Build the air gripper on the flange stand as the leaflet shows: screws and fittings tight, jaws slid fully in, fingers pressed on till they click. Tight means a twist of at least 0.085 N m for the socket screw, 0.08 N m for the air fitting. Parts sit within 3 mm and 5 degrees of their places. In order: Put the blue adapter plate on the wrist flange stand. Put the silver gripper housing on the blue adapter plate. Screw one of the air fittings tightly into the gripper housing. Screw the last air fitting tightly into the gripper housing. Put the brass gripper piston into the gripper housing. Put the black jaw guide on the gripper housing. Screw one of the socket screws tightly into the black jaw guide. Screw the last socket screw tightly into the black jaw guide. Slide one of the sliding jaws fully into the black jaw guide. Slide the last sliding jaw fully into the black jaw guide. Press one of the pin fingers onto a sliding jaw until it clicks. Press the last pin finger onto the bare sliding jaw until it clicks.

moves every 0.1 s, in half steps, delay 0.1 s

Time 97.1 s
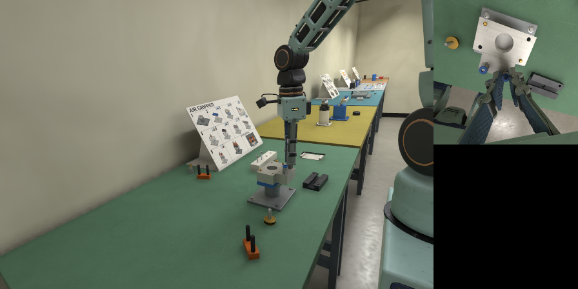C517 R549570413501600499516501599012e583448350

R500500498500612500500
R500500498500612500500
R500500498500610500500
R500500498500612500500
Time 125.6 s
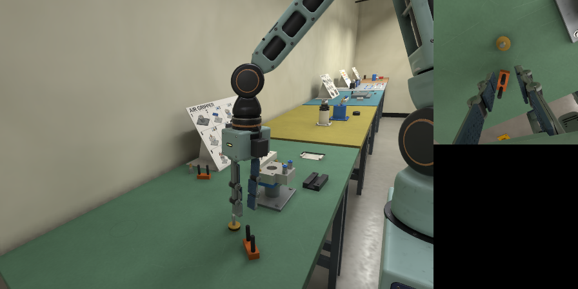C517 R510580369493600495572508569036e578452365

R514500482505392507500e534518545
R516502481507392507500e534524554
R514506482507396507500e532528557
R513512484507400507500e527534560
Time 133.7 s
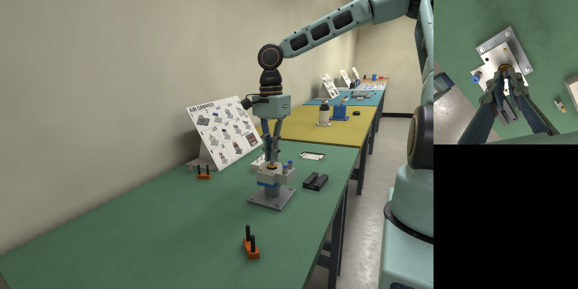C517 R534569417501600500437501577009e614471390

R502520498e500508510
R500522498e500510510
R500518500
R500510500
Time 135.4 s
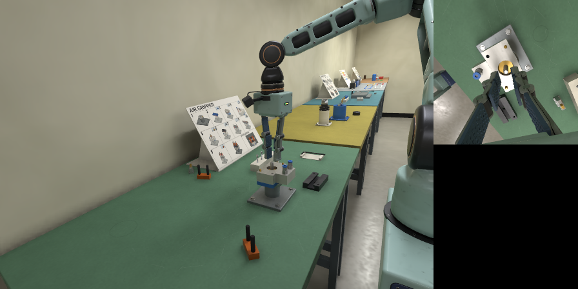C517 R536567417501600500436500577022e617471388

R593502537500490500540e573526482
R600528542498488500540
R595548543498488498540
R590562540500488498540
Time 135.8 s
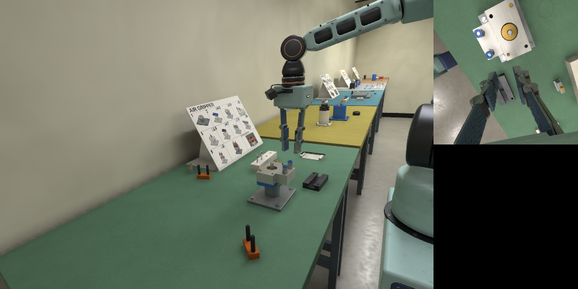C517 R554565424500600500430500572036e631476384

R581572534502488498529
R568580526500490498500
R553582519500492498500e535544509
R533570510
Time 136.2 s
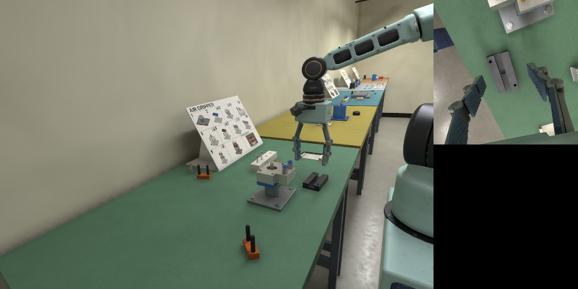C517 R572581432501600499424501566078e641484383

R513550505502498500500
R502526502
hold
hold
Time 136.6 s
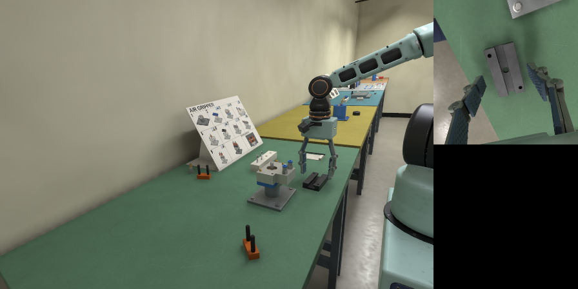C517 R576592433500600500423501564078e645490386

hold
R498512500
R498526498
R498530498
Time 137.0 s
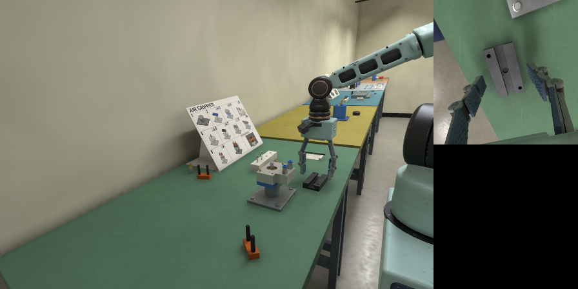C517 R576593433501600500423500564078e644491386

R498524502
R498514502
hold
hold
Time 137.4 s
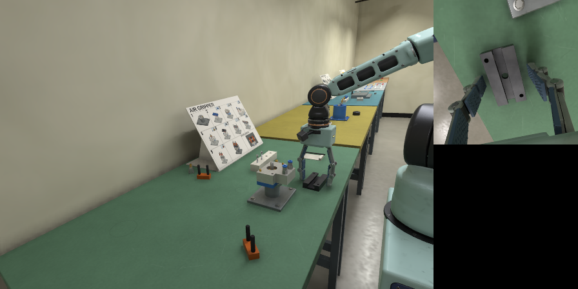C517 R576598433501600500423501564078e644493388

R502500500500500500460
R502500500500500500460
R500500500500500500460
R500500500500500500460
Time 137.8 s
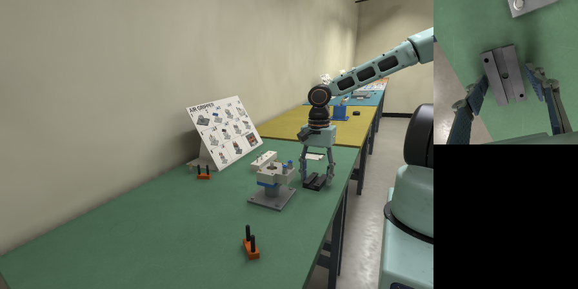C517 R576598433501600500423501564064e644493388

R500500500500500500460
R500500500500500500490
R500500500500500500490
R500500500500500500490
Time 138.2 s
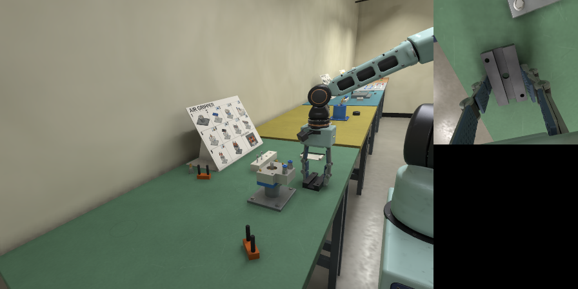C517 R576598433501600500423501564053e644492388

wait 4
R500478500
R498456502e501484486
R498448500e501484484
R500454500e501484484
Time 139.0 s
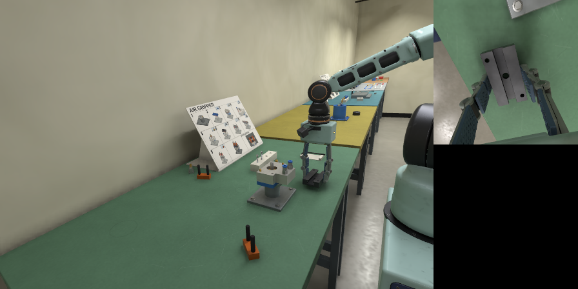C517 R576595433501600500423501564053e644491387

R502472500
hold
hold
hold
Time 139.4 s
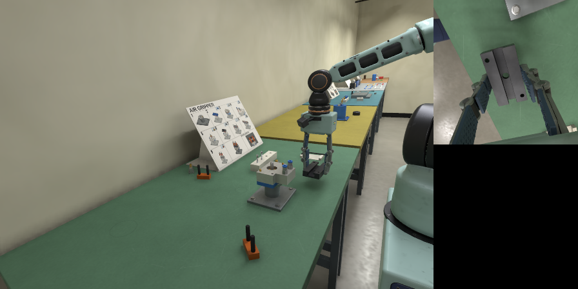C517 R576588433501600500423501564053e644488384

hold
R496474497
R491444494
R478416488e488466479
R461400480500498500500e479462482
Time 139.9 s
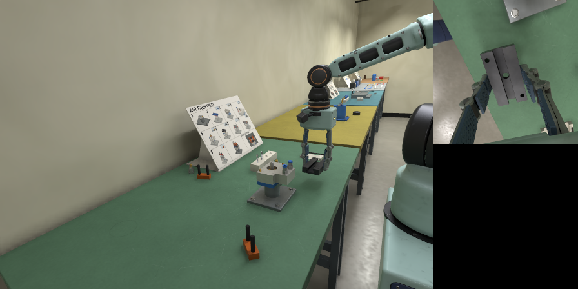C517 R575582433501600500423500564053e643486382

R433406468498496498500e460458494
R406422459e443460511
R388444456498498500500
R385464455500496502500
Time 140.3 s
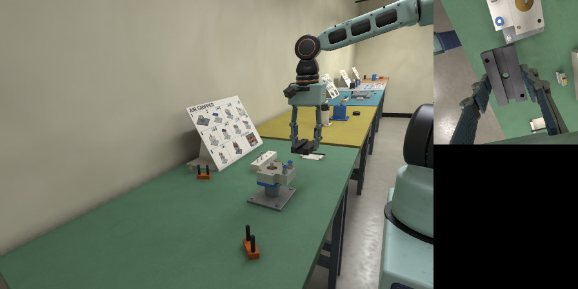C517 R561562426502600500422501563053e635477381

R392492458
R411518464500498502500
R445536481
R477540493
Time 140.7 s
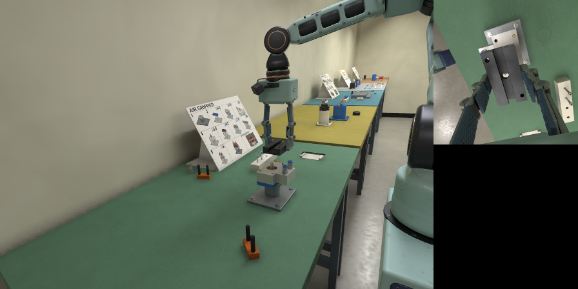C517 R538560417502600500421501561053e619471387

R496526499
R500508500
hold
hold
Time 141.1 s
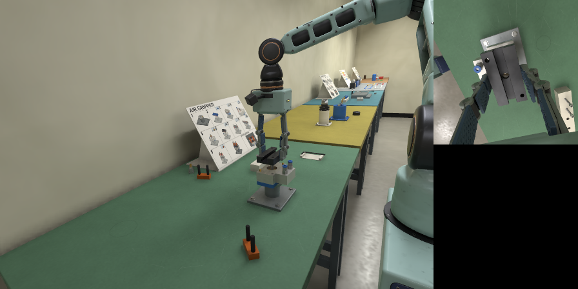C517 R535565417501600500421501561053e616472390

R500504500
R500510500
R498512502
R498510502
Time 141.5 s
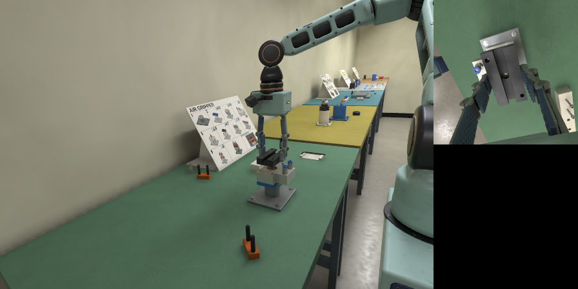C517 R535567417501600500421501561053e616473390

R498506500
R500506498
hold
hold
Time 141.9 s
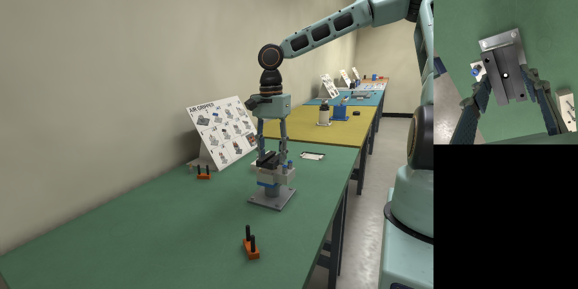C517 R534569417501600500421501561053e615473391

hold
R500508500
R500518502
R498520502500498500500
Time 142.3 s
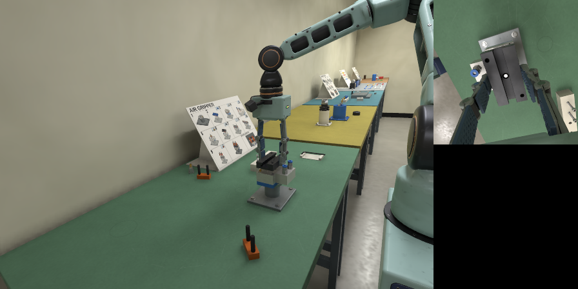C517 R534570417501600500421501561053e615473391

R498518500e498510512
Re500508508
hold
hold
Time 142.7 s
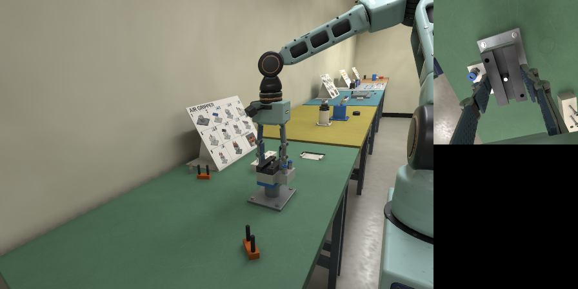C517 R534573417501600500420501560053e615475393

R500504500500500500514
R500504500500500500510
hold
hold
hold
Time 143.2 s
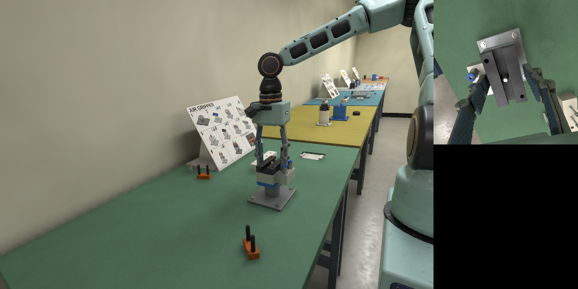C517 R534574417501600500420501560064e615475394

hold
R500480502
R498460508
R499454528500496500500
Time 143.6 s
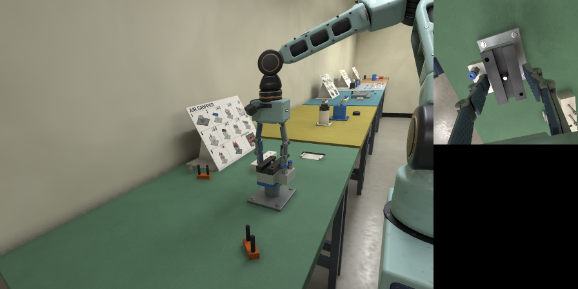C517 R534571417501600500420501560064e615474393

R496462552500488500500
R496478585500482500500
R495492609500478500466e482546551
R495508619500476500500e476556559
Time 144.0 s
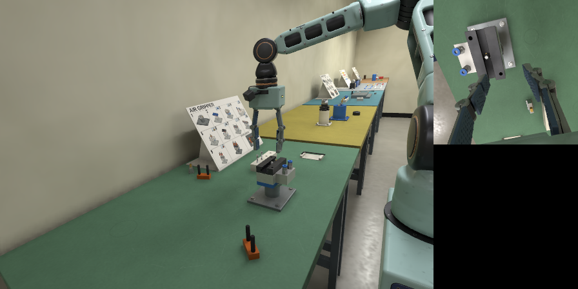C517 R533563431501600500414501552064e614476395

R495518619502474500500e469556555
R495526617502474500500e463558552
R498534616502474498500e460560549
R496542605504478499500e459558543
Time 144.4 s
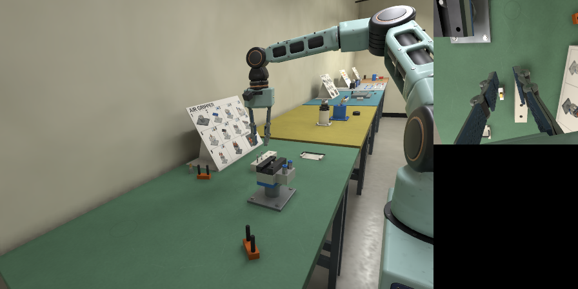C517 R532568457501600499406501534030e608489408

R493548586504484501500
R496548552504490501500
R500542522
R499524506504498501500
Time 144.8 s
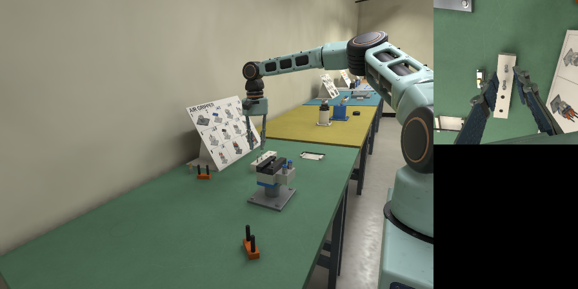C517 R532578472501600499403501524030e600501416

hold
hold
hold
R498510500
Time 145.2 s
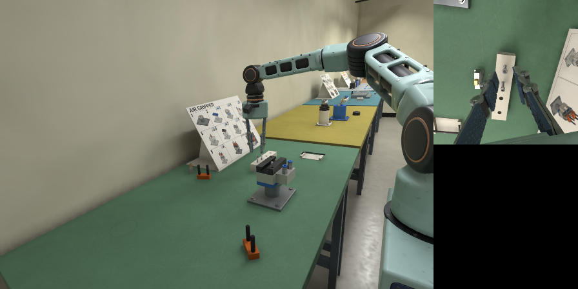C517 R532580473501600501403501524030e600502416

R498522498
R499526496
R500520498
R500510500
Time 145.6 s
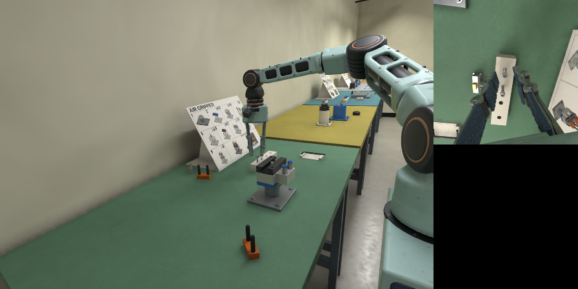C517 R531584472501600501403501523030e600503417

hold
hold
R500500500500500500470
hold
hold
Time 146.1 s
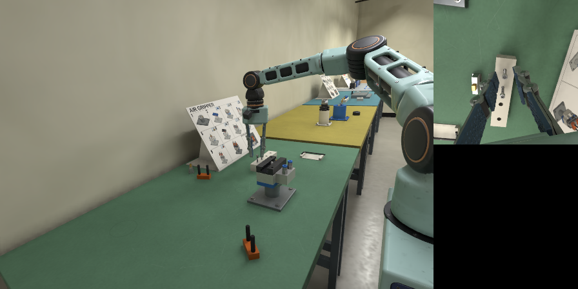C517 R531585472501600501403501524028e600504417

hold
hold
hold
hold
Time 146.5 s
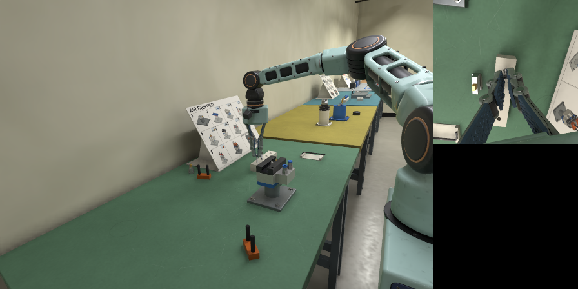C517 R531585472501600501403501523008e600504417

hold
R502480500
R502458498e501486494
R502448498e499484494
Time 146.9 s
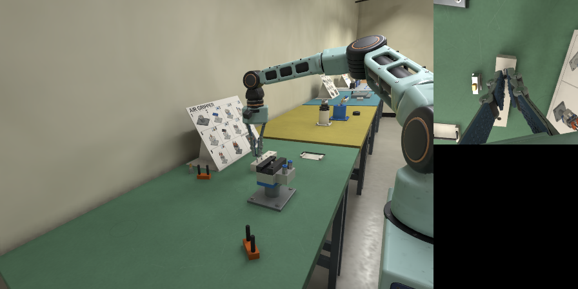C517 R531583472501600501403501523008e600503416

R500456500
R500476500
R500492500
hold
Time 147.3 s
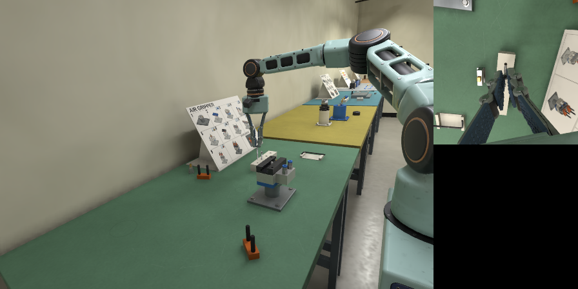C517 R532574472501600501403501523008e600500415

hold
R499478485500498500500
R500456467500496500500
R504438438500492500500
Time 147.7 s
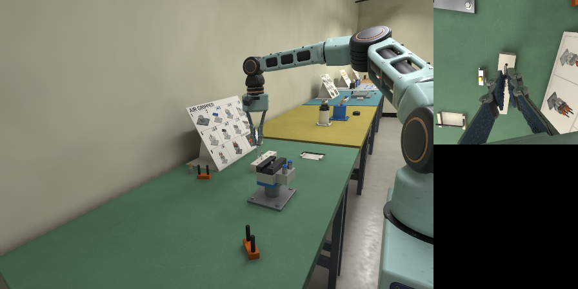C517 R532571470501600501403501522008e601499414

R509432412498486500500e542448461
R507436391498484500500e545450458
R503446382498484500500e539452455
R498454377496484499500e532454453
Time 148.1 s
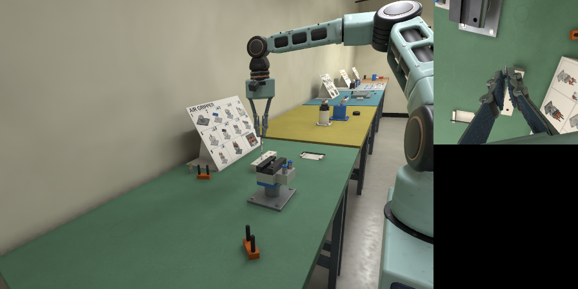C517 R533557450501600502401500513008e609487406

R496458375496484499500e527458454
R498462373496484499500e527462456
R500470376496486499500e524470460
R498490387496488499500
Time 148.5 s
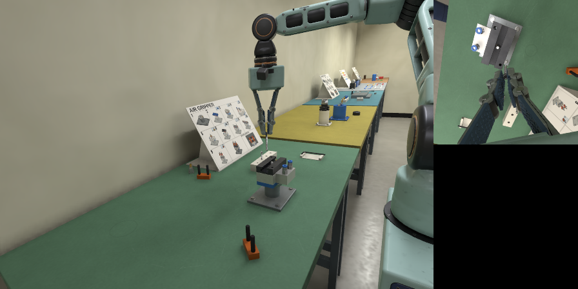C517 R532548423501600502400501501008e616477395

R496508404496488499500
R496524438
R495532473
R498522491
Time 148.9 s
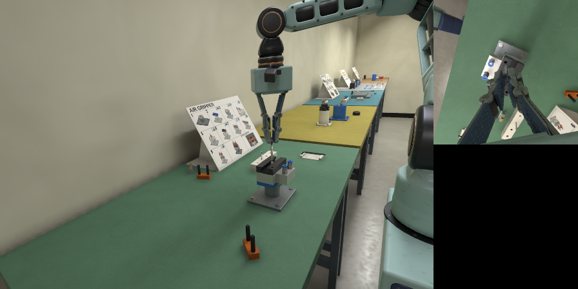C517 R532550406501600502400501494008e619474390

R498506498
R500500500
hold
hold
hold
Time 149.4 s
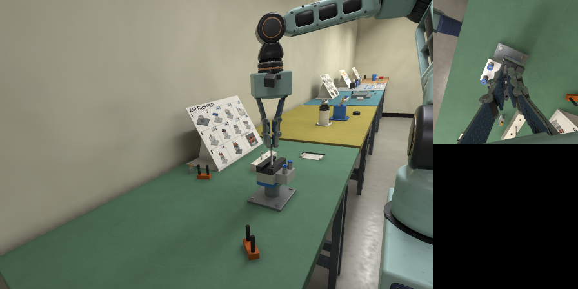C517 R531553405501600501400501494008e618474391

R502504500
R502510502
R502510502
R500508500
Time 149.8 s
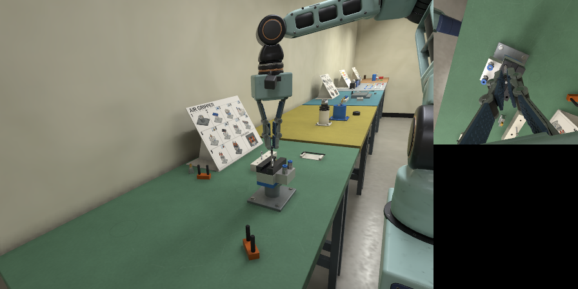C517 R531554405501600501400501494008e619475391

R500508500
R500508500
hold
hold
